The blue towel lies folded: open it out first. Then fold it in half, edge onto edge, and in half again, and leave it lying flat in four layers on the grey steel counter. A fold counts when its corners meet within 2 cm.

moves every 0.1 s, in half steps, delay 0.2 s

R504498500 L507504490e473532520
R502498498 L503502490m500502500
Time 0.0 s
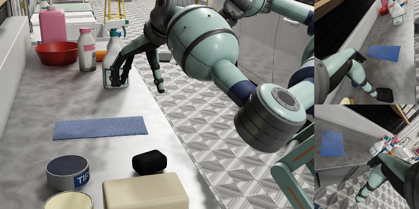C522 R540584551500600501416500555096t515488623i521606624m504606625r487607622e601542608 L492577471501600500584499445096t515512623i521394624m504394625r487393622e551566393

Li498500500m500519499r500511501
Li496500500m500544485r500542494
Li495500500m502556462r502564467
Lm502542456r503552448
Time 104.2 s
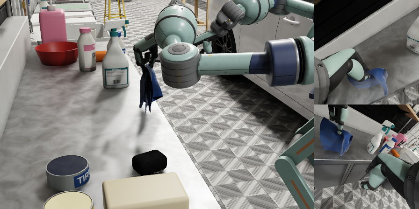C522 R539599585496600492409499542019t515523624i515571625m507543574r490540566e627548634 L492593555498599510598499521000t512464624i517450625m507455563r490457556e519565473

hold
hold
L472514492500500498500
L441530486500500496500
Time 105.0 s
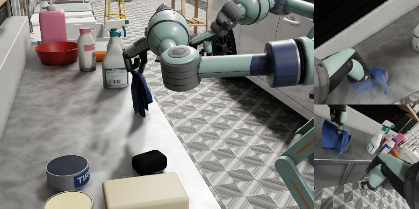C522 R539599585496600492409499542019t515523624i515571625m507543574r490540566e627548634 L480599552502599510598496521000t512464624i517450625m507455563r490457556e519568470

L439526484502500494500
L443532484502500494500
L447536484
L451536487500500496500
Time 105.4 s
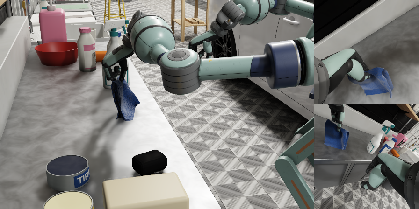C522 R539599585496600492409499542019t515523624i515571625m507543574r490540566e627548634 L466604549507599511597490521000t512464624i517450625m507455563r490457556e519569471

L455536487500500496500
L459536487502500496500
L461536487502500496500
L463536487502500496500
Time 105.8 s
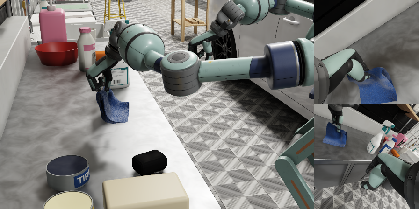C522 R539599585496600492409499542019t515523624i515571625m507543574r490540566e627548634 L454613547511599512597487521000t512464624i517450625m507455563r490457556e520571474

L465536488
L471534488500500498500
L485518489500500498500
hold
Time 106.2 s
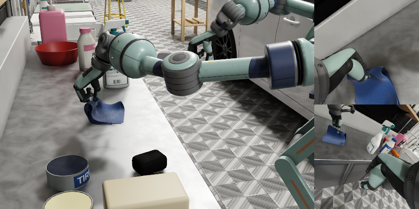C522 R539599585496600492409499542019t515523624i515571625m507543574r490540566e627548634 L445621545514598513596484521000t512464624i517450625m507455563r490457556e521572481

hold
hold
L508500497
hold
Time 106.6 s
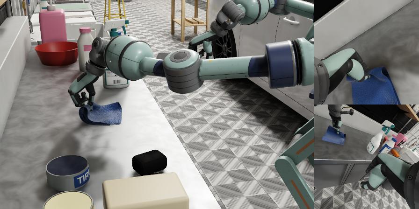C522 R539599585496600492409499542019t515523624i515571625m507543574r490540566e627548634 L443622545515598513596483521000t512464624i517450625m507455563r490457556e521572482

hold
hold
L502498494500500504500t506472488i505527485
L497496492499500508500t504487495i502511495m500501504r500501504
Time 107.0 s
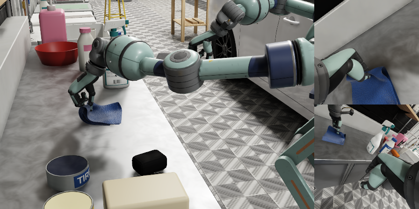C522 R539599585496600492409499542019t515523624i515571625m507543574r490540566e627548634 L443623545515598513596483521000t512464624i517450625m507455563r490457556e521572482

L493494491499500512500t503505499i499488500m500500507r500502508
L489492491497500514500t503513500i498479500m500501510r500501507
L487488491497500516500t503515501i497478500r500501506
L487480491497500516500t501511501i498486500m500501504r500501504
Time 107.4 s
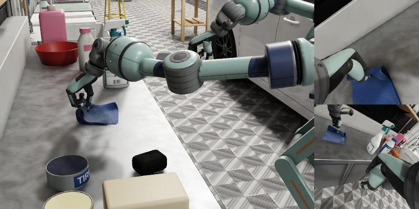C522 R539599585496600492409499542019t515523624i515571625m507543574r490540566e627548634 L440622544507599511597490521003t514467623i516442625m507456570r490459562e521572481

L493470491499500512500t500504500i499496500m500500502
L498456494500500506500i500501500
L509448493500502504500t500499500e500470526
L518446493500506504500
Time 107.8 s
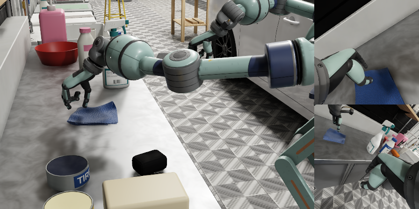C522 R539599585496600492409499542019t515523624i515571625m507543574r490540566e627548634 L436617543499600510598499521020t515477624i515428625m507457574r490460566e521570481

L539464491500508502500
L561488492502508500500
L575504493500508500500
L586506496500510500500
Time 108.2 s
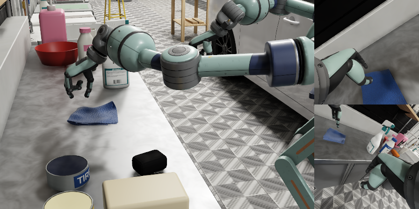C522 R539599585496600492409499542019t515523624i515571625m507543574r490540566e627548634 L442609542497599510599501516019t515477624i515429625m507456574r490460566e519568471

L594514502500510498500
L586528510
L565534512
L536522506
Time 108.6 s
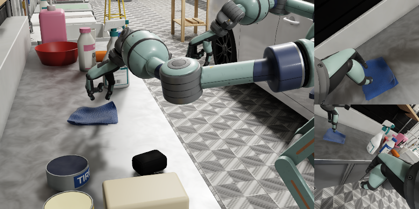C522 R539599585496600492409499542019t515523624i515571625m507543574r490540566e627548634 L460613542497599510599502510019t515477624i515429625m507456574r490460566e519573460

hold
L504500498
hold
L502504498
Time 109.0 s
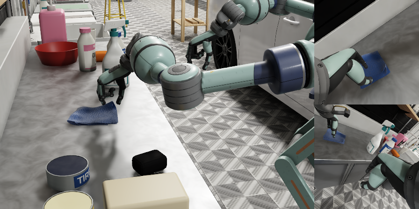C522 R539599585496600492409499542019t515523624i515571625m507543574r490540566e627548634 L464616543498600510599501510019t515477624i515429625m507456574r490460566e519575460

L496520494
L493536491e503512518
L495538492
L498530496
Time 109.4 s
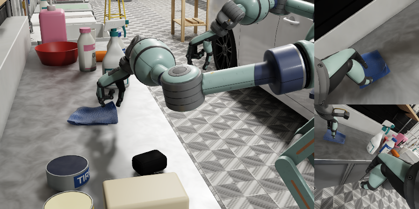C522 R539599585496600492409499542019t515523624i515571625m507543574r490540566e627548634 L464619543498600510599501510019t515477624i515429625m507456574r490460566e519576460

L502524498
L504516498
hold
hold
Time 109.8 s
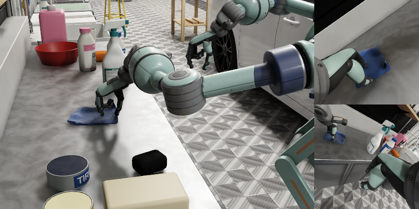C522 R539599585496600492409499542019t515523624i515571625m507543574r490540566e627548634 L463626542498600510599501510019t515477624i515429625m507456574r490460566e520578460

hold
L504502498t500498500i500502500
L508502499t500495500i500504500
L508502499
L510502499t500496500i500505500
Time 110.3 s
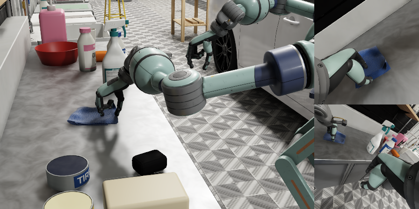C522 R539599585496600492409499542019t515523624i515571625m507543574r490540566e627548634 L463626542498599510599501511018t515476624i515429625m507456574r490460566e520578459

L510502499t500496500i500505500
L510502499
Lt499500500i501501500
Lt501485495i503516495m500500498r500499498
